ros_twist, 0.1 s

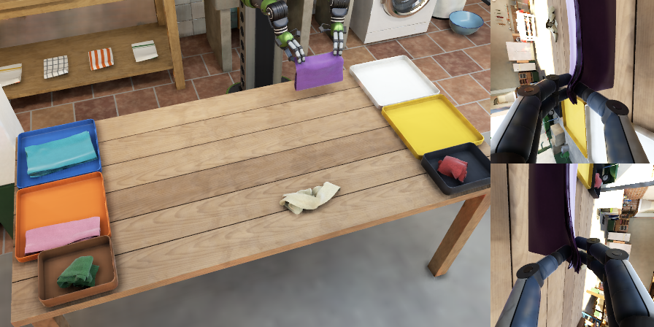R 622 -94 200, 83 29 -47, 44 16 88, 2, tips 0 -8 146, 12 11 148, -12 11 148. L 622 89 200, 83 -31 -47, -44 16 -88, 0, tips 0 9 146, 12 -8 147, -12 -8 147. Base. Camera 2152 -834 1393, -64 20 -74, 31 95 0

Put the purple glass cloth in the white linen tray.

right_twist: {linear: {x: -0.001, y: -0.005, z: 0.000}, angular: {x: 0.00, y: 0.00, z: 0.00}}
right_gripper: {position: 0.000}
right_thumb: {thumb_x: 0.000, thumb_y: 0.000, thumb_z: 0.000}
right_index: {index_x: 0.000, index_y: 0.000, index_z: 0.000}
right_middle: {middle_x: 0.000, middle_y: 0.000, middle_z: 0.000}
left_twist: {linear: {x: -0.001, y: -0.005, z: 0.001}, angular: {x: 0.00, y: 0.00, z: 0.00}}
left_gripper: {position: 0.000}
left_thumb: {thumb_x: 0.000, thumb_y: 0.000, thumb_z: 0.000}
left_index: {index_x: 0.000, index_y: 0.000, index_z: 0.000}
left_middle: {middle_x: 0.000, middle_y: 0.000, middle_z: 0.000}
cmd_vel: {linear: {x: 0.058, y: 0.273}, angular: {z: -0.01}}
